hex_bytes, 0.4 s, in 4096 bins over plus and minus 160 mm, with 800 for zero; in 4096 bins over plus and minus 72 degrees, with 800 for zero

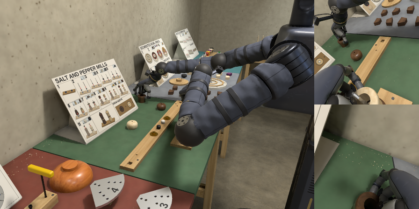R -84 557 1389, -12 98 -16, -80 0 60, 28, tips 16 17 107, 17 76 108, 7 44 65, -10 42 57, -22 41 52. L 174 460 1069, 18 98 10, 51 0 -86, 28, tips 15 -17 107, 16 -76 108, 6 -44 64, -10 -42 57, -21 -41 52. Base. Camera 579, 1 39 92, 100 -2 0

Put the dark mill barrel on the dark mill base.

800800800800800800DAD8008008008008008008008008008008008008008008007E1803881800800800DDC800800800800800800800800800800800800800800800800800800
